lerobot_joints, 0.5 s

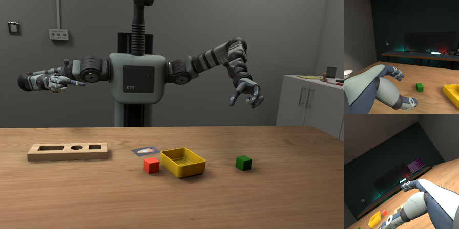R joints 138 109 42 142 1 23 -20, 464 -258 157, 61 79 -1, 79 -60 14, 81, tips 13 -11 103, 20 89 104, 5 89 105, -9 34 56. L joints 138 49 38 95 19 13 6, 668 268 145, 55 -58 -60, -79 -59 -16, 56, tips 13 -5 105, 20 -74 106, 5 -73 105, -8 -34 56. Torso joints 551. Camera 1483 -137 332, -94 21 -26, 21 98 6
{"right_j1.pos": 137.9, "right_j2.pos": 108.9, "right_j3.pos": 41.6, "right_j4.pos": 141.9, "right_j5.pos": 0.5, "right_j6.pos": 22.9, "right_j7.pos": -19.6, "right_grip.pos": 100, "right_thumb_x.pos": 12.6, "right_thumb_y.pos": -10.6, "right_thumb_z.pos": 103.2, "right_index_x.pos": 19.8, "right_index_y.pos": 88.9, "right_index_z.pos": 104.3, "right_middle_x.pos": 5.2, "right_middle_y.pos": 89.4, "right_middle_z.pos": 105.3, "right_ring_x.pos": -8.7, "right_ring_y.pos": 33.8, "right_ring_z.pos": 55.7, "left_j1.pos": 137.6, "left_j2.pos": 49.3, "left_j3.pos": 38.0, "left_j4.pos": 95.4, "left_j5.pos": 18.8, "left_j6.pos": 12.9, "left_j7.pos": 5.5, "left_grip.pos": 69, "left_thumb_x.pos": 12.7, "left_thumb_y.pos": -5.1, "left_thumb_z.pos": 104.6, "left_index_x.pos": 19.7, "left_index_y.pos": -73.6, "left_index_z.pos": 105.5, "left_middle_x.pos": 5.2, "left_middle_y.pos": -73.5, "left_middle_z.pos": 105.3, "left_ring_x.pos": -8.5, "left_ring_y.pos": -34.0, "left_ring_z.pos": 55.8, "t1.pos": 550.5}

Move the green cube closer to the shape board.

{"right_j1.pos": 137.9, "right_j2.pos": 109.0, "right_j3.pos": 41.6, "right_j4.pos": 141.9, "right_j5.pos": 0.5, "right_j6.pos": 22.9, "right_j7.pos": -19.6, "right_grip.pos": 100, "right_thumb_x.pos": 12.5, "right_thumb_y.pos": -10.2, "right_thumb_z.pos": 103.3, "right_index_x.pos": 19.9, "right_index_y.pos": 89.0, "right_index_z.pos": 104.3, "right_middle_x.pos": 4.8, "right_middle_y.pos": 89.5, "right_middle_z.pos": 105.3, "right_ring_x.pos": -8.7, "right_ring_y.pos": 33.8, "right_ring_z.pos": 55.6, "left_j1.pos": 126.8, "left_j2.pos": 27.0, "left_j3.pos": 35.5, "left_j4.pos": 68.1, "left_j5.pos": 21.0, "left_j6.pos": 2.0, "left_j7.pos": -3.5, "left_grip.pos": 69, "left_thumb_x.pos": 12.9, "left_thumb_y.pos": -4.4, "left_thumb_z.pos": 104.4, "left_index_x.pos": 19.7, "left_index_y.pos": -73.8, "left_index_z.pos": 105.5, "left_middle_x.pos": 5.2, "left_middle_y.pos": -73.3, "left_middle_z.pos": 105.2, "left_ring_x.pos": -7.7, "left_ring_y.pos": -34.0, "left_ring_z.pos": 55.9, "t1.pos": 550.5}
